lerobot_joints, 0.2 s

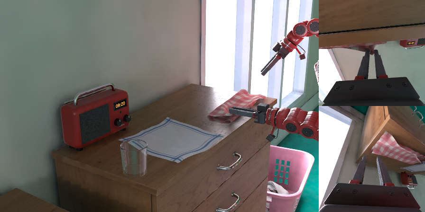R joints 93 16 29 30 113 -37 -16, 218 -589 969, 57 -21 -79, 35 94 1, 30. L joints -52 1 -23 28 -28 -7 -20, 441 -328 904, 72 -69 -2, 69 72 0, 14. Torso joints 579. Camera 961 1155 1504, -15 -93 -35, -99 16 -3
{"right_j1.pos": 93.2, "right_j2.pos": 16.2, "right_j3.pos": 29.3, "right_j4.pos": 29.6, "right_j5.pos": 113.0, "right_j6.pos": -36.7, "right_j7.pos": -15.6, "right_grip.pos": 37, "left_j1.pos": -51.8, "left_j2.pos": 1.2, "left_j3.pos": -23.3, "left_j4.pos": 27.6, "left_j5.pos": -28.1, "left_j6.pos": -6.6, "left_j7.pos": -20.1, "left_grip.pos": 17, "t1.pos": 579.2}

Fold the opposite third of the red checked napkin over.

{"right_j1.pos": 93.2, "right_j2.pos": 16.2, "right_j3.pos": 29.3, "right_j4.pos": 29.6, "right_j5.pos": 113.0, "right_j6.pos": -36.7, "right_j7.pos": -15.6, "right_grip.pos": 37, "left_j1.pos": -52.5, "left_j2.pos": 0.9, "left_j3.pos": -23.1, "left_j4.pos": 27.9, "left_j5.pos": -27.8, "left_j6.pos": -6.6, "left_j7.pos": -20.1, "left_grip.pos": 36, "t1.pos": 579.2}
